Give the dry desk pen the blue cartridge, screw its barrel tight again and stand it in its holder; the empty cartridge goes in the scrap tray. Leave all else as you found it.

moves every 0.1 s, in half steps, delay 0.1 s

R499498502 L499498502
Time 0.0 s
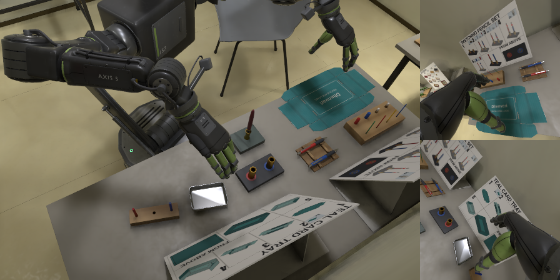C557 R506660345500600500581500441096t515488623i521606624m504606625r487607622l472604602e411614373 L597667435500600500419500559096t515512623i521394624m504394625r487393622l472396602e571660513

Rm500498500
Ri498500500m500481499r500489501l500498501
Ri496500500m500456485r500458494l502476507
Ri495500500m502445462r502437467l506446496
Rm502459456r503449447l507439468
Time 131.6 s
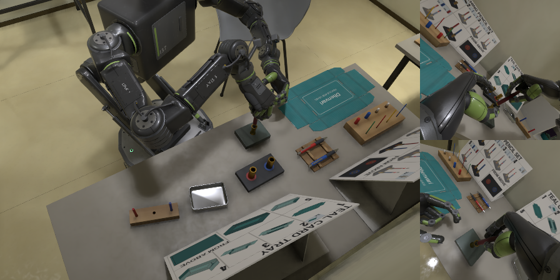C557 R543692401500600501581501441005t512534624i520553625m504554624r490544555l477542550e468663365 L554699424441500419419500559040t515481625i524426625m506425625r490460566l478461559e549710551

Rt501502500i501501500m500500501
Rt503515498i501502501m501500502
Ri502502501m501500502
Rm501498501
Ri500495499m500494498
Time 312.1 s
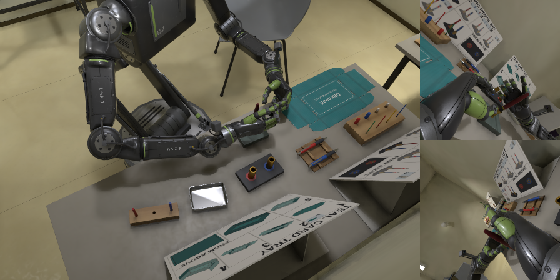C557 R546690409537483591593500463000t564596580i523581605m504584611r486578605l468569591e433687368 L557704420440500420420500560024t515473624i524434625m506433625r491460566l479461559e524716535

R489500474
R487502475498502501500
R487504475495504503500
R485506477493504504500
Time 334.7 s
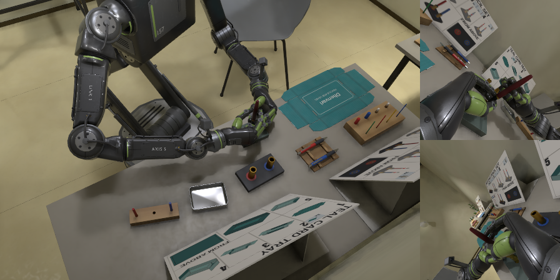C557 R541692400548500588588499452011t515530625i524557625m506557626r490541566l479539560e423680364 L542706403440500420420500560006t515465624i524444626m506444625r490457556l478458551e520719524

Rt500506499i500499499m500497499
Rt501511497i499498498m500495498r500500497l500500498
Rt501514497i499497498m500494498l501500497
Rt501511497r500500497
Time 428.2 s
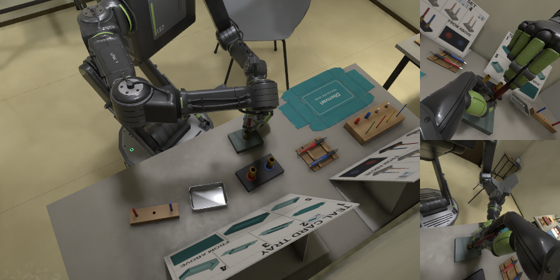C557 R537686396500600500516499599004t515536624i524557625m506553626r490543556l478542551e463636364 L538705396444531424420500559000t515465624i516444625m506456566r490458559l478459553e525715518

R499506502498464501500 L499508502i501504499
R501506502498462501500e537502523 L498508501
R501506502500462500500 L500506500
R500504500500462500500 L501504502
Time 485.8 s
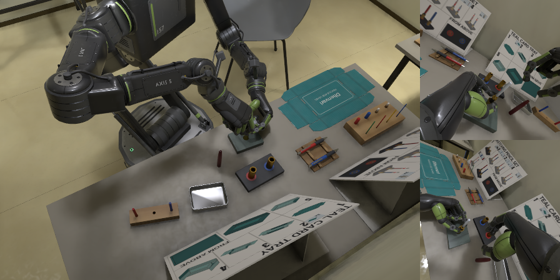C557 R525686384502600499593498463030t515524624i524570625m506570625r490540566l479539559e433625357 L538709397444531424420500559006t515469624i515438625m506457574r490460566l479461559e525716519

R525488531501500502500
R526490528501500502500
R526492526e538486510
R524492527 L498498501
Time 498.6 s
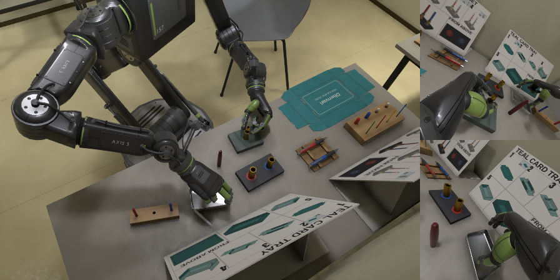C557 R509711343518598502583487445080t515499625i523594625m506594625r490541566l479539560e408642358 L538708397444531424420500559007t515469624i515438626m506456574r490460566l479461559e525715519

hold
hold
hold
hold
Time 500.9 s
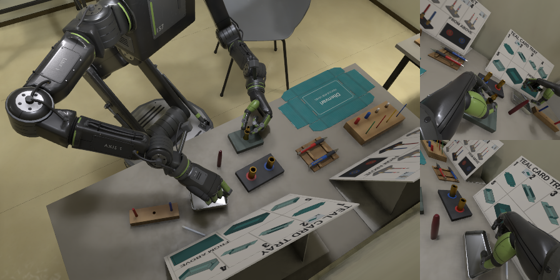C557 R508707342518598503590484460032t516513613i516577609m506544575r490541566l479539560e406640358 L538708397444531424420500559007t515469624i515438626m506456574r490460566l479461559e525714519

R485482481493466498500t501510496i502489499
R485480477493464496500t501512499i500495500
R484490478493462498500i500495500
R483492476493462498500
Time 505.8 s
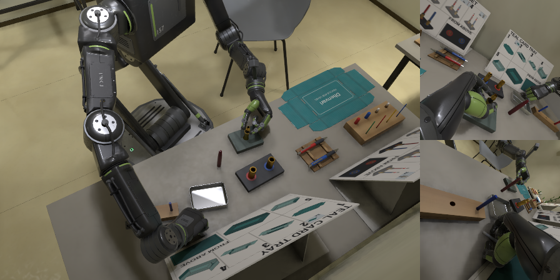C557 R493726318516598493544500590008t517531606i518564607m507544574r490540566l479539560e441657358 L537708397444531424420500559007t515469624i515438626m506456574r490460566l479461559e525716519

R499504502i500500501
R499496502
hold
hold
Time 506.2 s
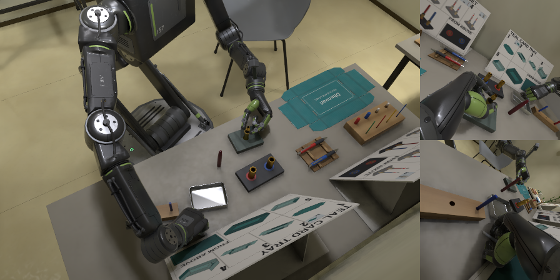C557 R493726318516598493544500590008t517531606i518563607m507544574r490540566l479539560e441658358 L537708397444531424420500559007t515469624i515438626m506456574r490460566l479461559e525716519

Ri499500501
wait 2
Rt500505500i500495500
Ri501495500
Ri501495500
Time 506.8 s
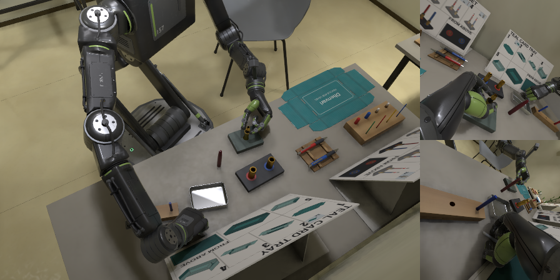C557 R493726318516598493544500590007t517531606i518563608m507544574r490540566l479539560e441657358 L537708397444531424420500559007t515469624i515438626m506456574r490460566l479461559e525716519

Ri501495500
Rt500501500i500495500
Rt500501500i500495500
Rt500502500i500495500
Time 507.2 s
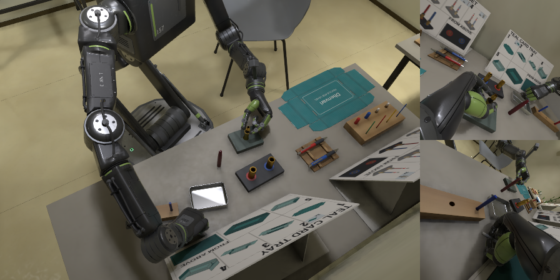C557 R493726318516598493544500590000t517536606i519556608m507544574r490540566l479539560e441657358 L537708397444531424420500559007t515469624i515438626m506456574r490460566l479461559e525716519

Rt500499499i500499499
Rt501502498i501497498m500500498r500500498l500500498
Rm500500497r500500497l501500497
Rt501504499m500500497
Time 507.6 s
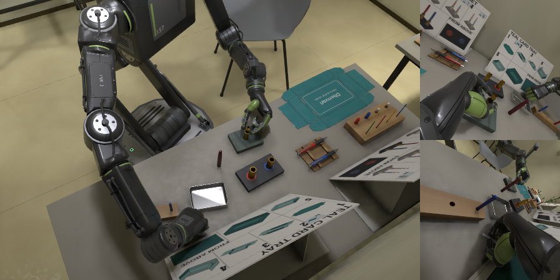C557 R493726318516598493544500590000t517535606i519554607m507544574r490540566l479539559e441657358 L537708397444531424420500559007t515469624i515438626m506456574r490460566l479461559e525716519

R499500502t500503499i500497499m500500497r500500497l501501497
Rm500500497r500500497
Rt500503499m500500497l500500498
R501498502m500500497r500500497l500500498
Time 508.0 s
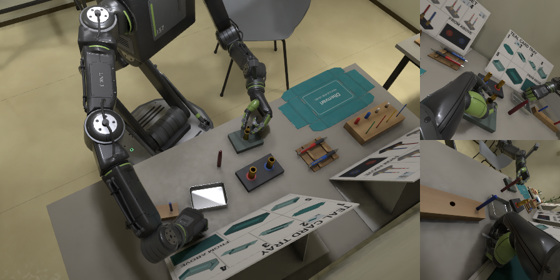C557 R493726318516598493544500590000t518536606i519554608m507544570r490540562l479540555e441658358 L537708397444531424420500559007t515469624i515438626m506456574r490460566l479461559e525716519

hold
R501500502i501496498m500500497r500501498l500501498
hold
hold
R499498502m500501499r499501499l500501499
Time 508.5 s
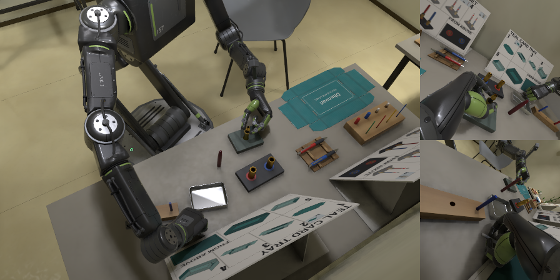C557 R493726318516598493544500590000t517536606i519554608m507544565r490541558l479540553e441658358 L537708397444531424420500559007t515469624i515438626m506456574r490460566l479461559e525716519

hold
hold
R499494504
R501492504
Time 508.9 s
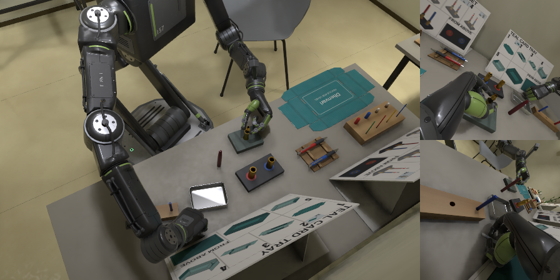C557 R493726318516598493544500590000t518536606i519554608m507545564r490542558l478541552e441657358 L537708397444531424420500559007t515469624i515438626m506456574r490460566l479461559e525716519

R501486504
R499480504
R497478505
R497478505
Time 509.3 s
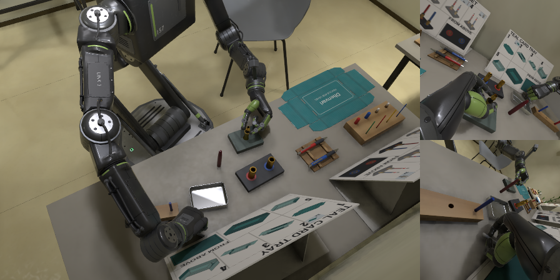C557 R493724318516598493544500590000t518536606i519554608m507545564r490542558l478541552e439656357 L537708397444531424420500559007t515469624i515438626m506456574r490460566l479461559e525716519

R497478505
R497478505
R499480504
R500482506
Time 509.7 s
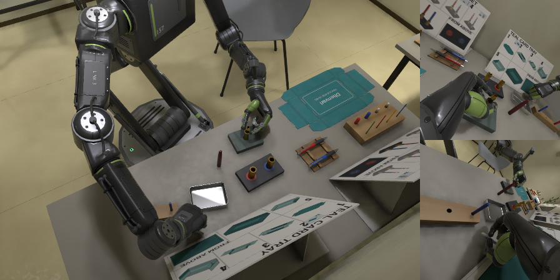C557 R492720319516598492544500590000t518536606i519554608m507545564r490542558l478541552e435654356 L537708397444531424420500559007t515469624i515438626m506456574r490460566l479461559e525716519

R500486506
hold
hold
hold
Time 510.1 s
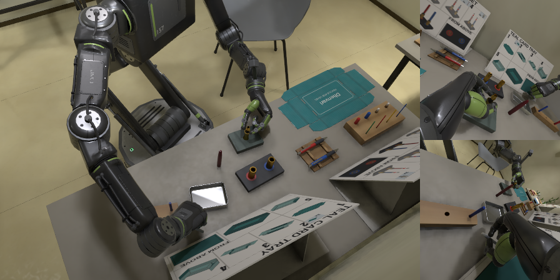C557 R492718319516598493544500590000t518536606i519554608m507545564r490542558l478541552e434652356 L537708397444531424420500559007t515469624i515438626m506456574r490460566l479461559e525716519

R502494506
R503490512500496500500
R504486515500494500500
R507486519500492500500
R511488524500490500500
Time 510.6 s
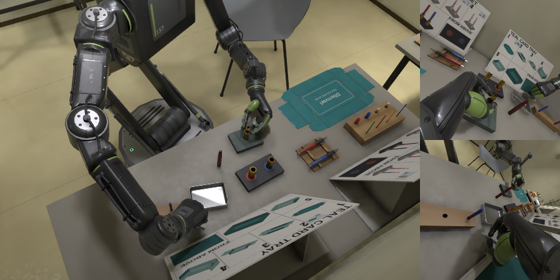C557 R493716321516598493542500591000t518536606i519554608m507545564r490542558l478541552e433652356 L537708397444531424420500559007t515469624i515438626m506456574r490460566l479461559e525716519

R512490530500488500500
R514492536500486500500
R517494539500484500500
R517498541500482500500e504492499
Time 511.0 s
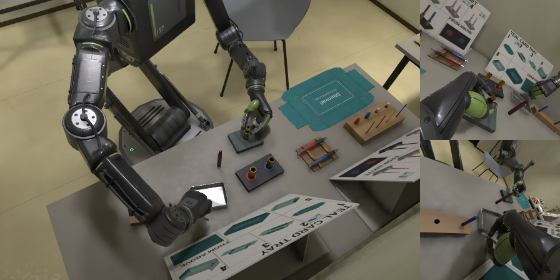C557 R496715327517598495533500594000t518536606i519554608m507545564r490542558l478541552e432651356 L537708397444531424420500559007t515469624i515438626m506456574r490460566l479461559e525716519

R518500543500482500500 Le499500498
R516500543500484500500e506498500
R520502542499484498500
R514514538500484500500
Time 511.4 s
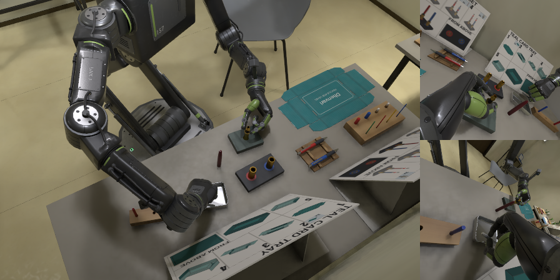C557 R500714336517598497521500598000t518536606i519554608m507545564r490542558l478541552e434649356 L538708397444531423420501559007t515469624i515438626m506456574r490460566l479461559e525716519

R514510529500486500500
R510512522500488500500
R508514514500492500500
R506514507500494500500
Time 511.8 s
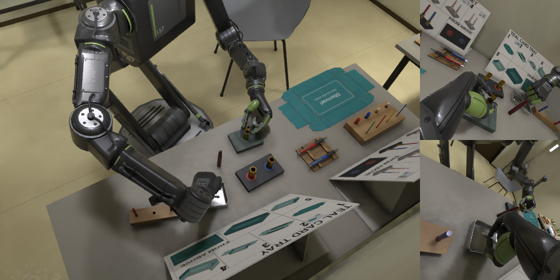C557 R503718342518598498510500600000t518536606i519554608m507545564r490542558l478541552e436651356 L537708397444531424420500559007t515469624i515438626m506456574r490460566l479461559e525716519

R501510504500496500500
R499504504500498500500
hold
R501496502
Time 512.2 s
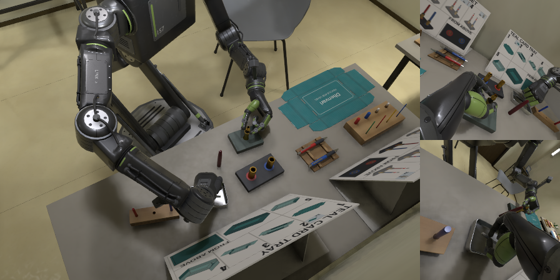C557 R504721343517598499506500600000t518536606i519554608m507545564r490542558l478541552e438652356 L537708397444531424420500559007t515469624i515438626m506456574r490460566l479461559e525716519

hold
hold
R499500502
R498502501
hold
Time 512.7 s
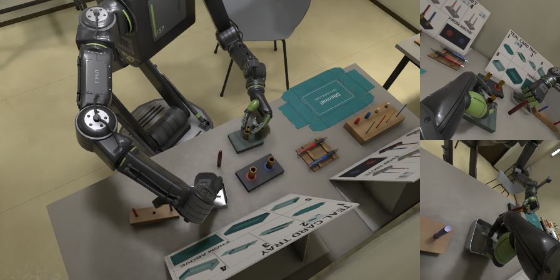C557 R504721343518598499506500600000t518536606i519554608m507545564r490542558l478541552e438652356 L537708397444531424420500559007t515469624i515438626m506456574r490460566l479461559e525716519

hold
R501498504
hold
hold
hold
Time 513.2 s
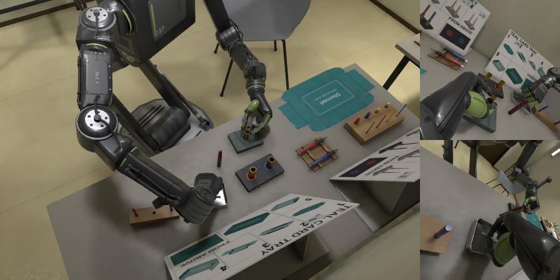C557 R504721343518598499506500600000t518536606i519554608m507545564r490542558l478541552e438653356 L537708397444531424420500559007t515469624i515438626m506456574r490460566l479461559e525716519

Rt500502500i500498499
Rt500501500i500499500
Rt500498500i500502500
Rt500495501i500505500
Rt500492501i499510499m500499502r500500502l500499502
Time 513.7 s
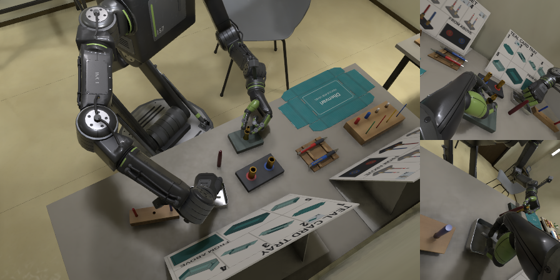C557 R504721343518598499506500600000t518536606i519554608m507545564r490542558l478541552e438653356 L537708397444531424420500559007t515469624i515438626m506456574r490460566l479461559e525716519

Rt500496500i499508500m500499505r500499504l500498503
Rm500499507l501498503
Rm499500506r500500504l501498503
Rm499500505r500501503l501499503
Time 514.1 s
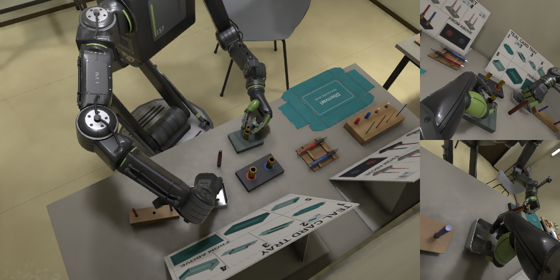C557 R504721343518598499506500600008t517530606i518563608m507543569r490541561l478540555e438653356 L537708397444531424420500559007t515469624i515438626m506456574r490460566l479461559e525716519

Rr500500502l500500502
Rr500500502l500500502
hold
Rl500500502
R499494502500502500500r500499501
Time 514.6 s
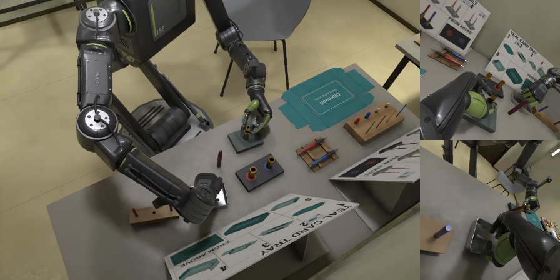C557 R504721343518598499506500600008t517530606i518564608m506543574r490541565l479538558e438653356 L537708397444531424420500559007t515469624i515438626m506456574r490460566l479461559e525716519

R498490501500506500500
R500484500501510502500r500499501
R498480501502514501500
R498474501502518501500
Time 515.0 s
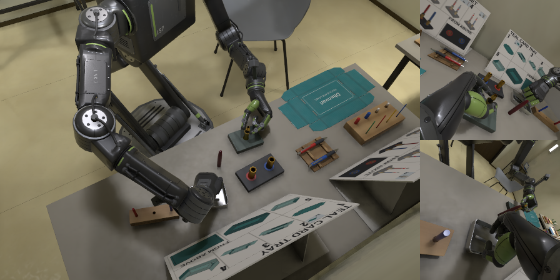C557 R504719343517599499512499599008t517530606i518564608m506543574r490540566l479539560e437652356 L537708397444531424420500559007t515469624i515438626m506456574r490460566l479461559e525716519

R496468501503522503500
R496462501503526503500
R496462501503530503500e470478498
R494460502503534505500 Le500496500
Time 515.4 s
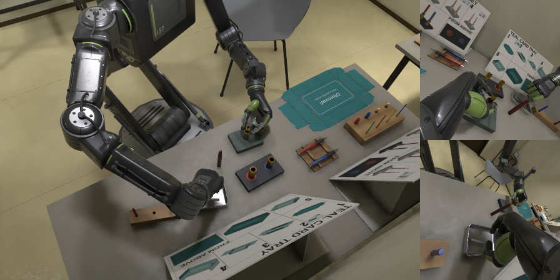C557 R503713342514599498530497595008t517530606i518564608m506543574r490540566l479539560e432649356 L537708397444531424420500559007t515469624i515438626m506456574r490460566l479461559e525716519

R492462500503534505500e466480499
R486464495504534507500 Le501508498
R485460492503534505500e465480501
R479468491504534507500 Le501512496
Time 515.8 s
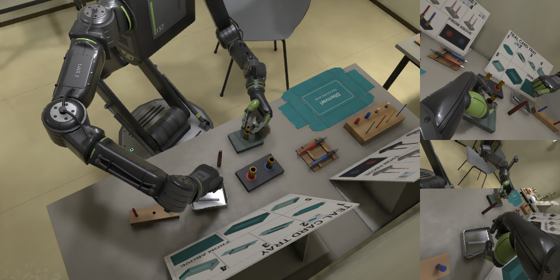C557 R501705341509600498554497584008t517530606i518564608m506543574r490540566l479539560e424645355 L537709397444532424420500560007t515469624i515438626m506456574r490460566l479461559e525714519

R480460489503534505500e464478504
R477470490504532507500 Le499510498
R481468491502528506500e470482504
R480482495502522506500 Le501512498
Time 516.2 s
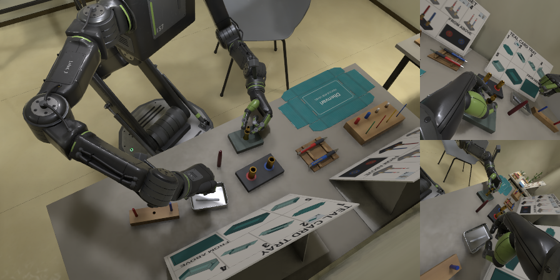C557 R496698338504600499574498568008t517530606i518564608m506543574r490540566l479539560e416642356 L537709397444532424420500560007t515469624i515438626m506456574r490460566l479461559e525714519

R488478495501518504500e480488503
R487488499502516506500 Le499508498
R494484500499512502500e488488503
R492494500499506502500 Le499510496
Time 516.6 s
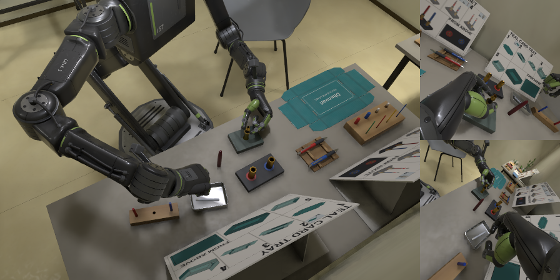C557 R493695337500600500582500557008t517530606i518564608m506543574r490540566l479539560e411641357 L537709397444532424420500559007t515469624i515438626m506456574r490460566l479461559e525715519

R498490501500502500500
hold
hold
hold
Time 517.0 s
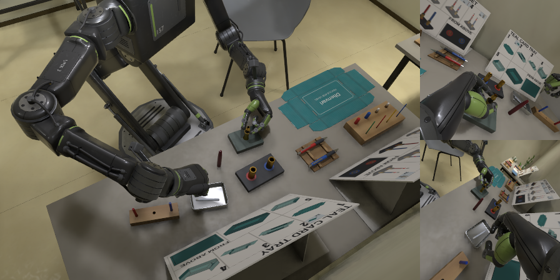C557 R492694337500600500583500555008t517530606i518564608m506543574r490540566l479539560e410641357 L538708397444531424420500559007t515469624i515438626m506456574r490460566l479461559e525716519

Rt500499501i499501502
Rt501494508i498509511
Rt501481517i497525517
Rt500469517i497533513
Rt499469509i500527505
